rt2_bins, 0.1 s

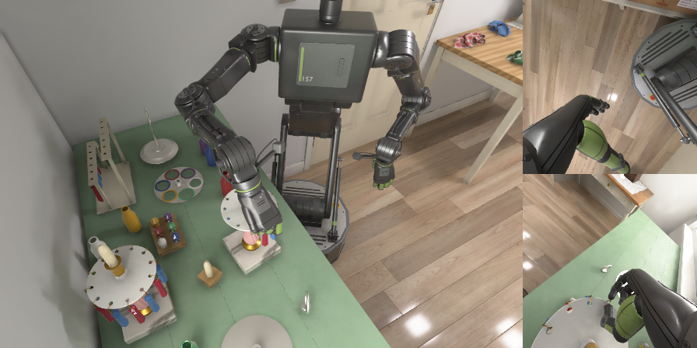R 584 -123 973, -21 -10 -97, 70 68 -22, 3, tips 18 33 107, 19 58 108, 7 45 63, -10 43 56, -22 42 51. L 85 268 698, -78 7 -62, -62 -19 76, 96, tips 15 12 123, 21 -106 124, 4 -106 125, -13 -107 122, -28 -104 102. Base. Camera 1026 -65 1630, -68 -10 -73, -13 99 -1

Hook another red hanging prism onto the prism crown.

0 128 128 126 128 128 128 255 128 128 128 128 128 128 128 128 128 128 128 128 128 128 128 128 128 128 128 128 128 0 128 128 128 128 128 128 128 128 128 128 128 128 128 128 128 128 128 128
